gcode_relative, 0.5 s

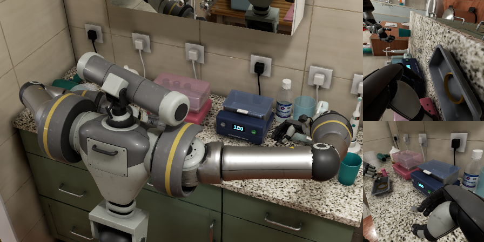R 521 -331 152, -43 57 -70, 84 54 -8, 22, tips 13 22 104, 17 56 105, 3 57 105, -10 57 102, -23 58 92. L 505 83 74, 67 0 -75, -5 100 -4, 53, tips 12 5 105, 12 -84 105, 6 -37 59, -9 -34 52, -18 -33 47. Camera -728 -602 1229, 70 35 -62, 41 -91 -4

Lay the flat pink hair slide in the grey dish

T1 G91 G1 X0.0 Y0.0 Z0.0 A0.0 B0.0 C0.0 S22.1
T2 G91 G1 X6.7 Y28.3 Z21.1 A-4.8 B5.4 C19.2 S59.2
T2 M100 (thumb) 0.3 2.2 -0.8
T2 M100 (index) 0.5 -1.9 -0.5
T2 M100 (middle) 0.0 0.4 1.5
T2 M100 (ring) 0.0 0.0 1.0
T2 M100 (little) 0.0 0.0 1.5
